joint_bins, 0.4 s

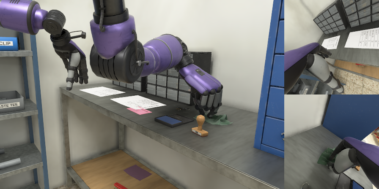R joints 20 0 21 80 -43 -96 103, 654 -692 904, 17 -8 -98, -57 -82 -3, 0, tips 27 62 216, 29 100 217, 12 76 113, -17 72 101, -38 72 92. L joints 63 13 -92 87 25 -75 85, 764 -25 1008, 0 0 -100, -100 0 0, 168, tips 26 19 216, 37 -182 218, 7 -183 219, -22 -184 213, -49 -181 180. Torso joints 796. Camera -349 -502 1207, 97 11 -22, 11 -99 1

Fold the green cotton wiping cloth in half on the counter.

128 128 128 130 128 126 126 9 128 127 128 128 129 128 128 127 134 128 128 133 128 127 132 128 128 128 128 128 128 128 255 128 128 128 128 128 128 128 128 128 128 128 128 128 128 128 128
